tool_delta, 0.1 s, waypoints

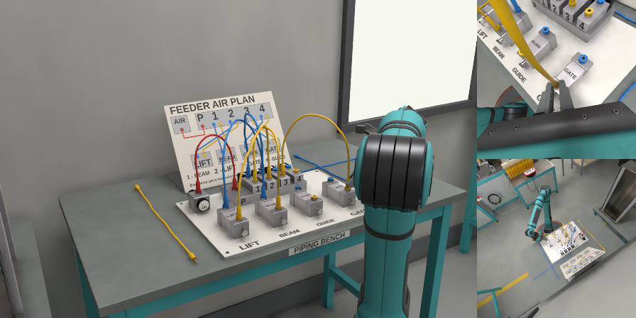R 314 534 1227, -62 78 9, 13 -1 99, 12. Camera 623, -1 35 94, 100 3 0

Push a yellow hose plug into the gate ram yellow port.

R499499503500499500488
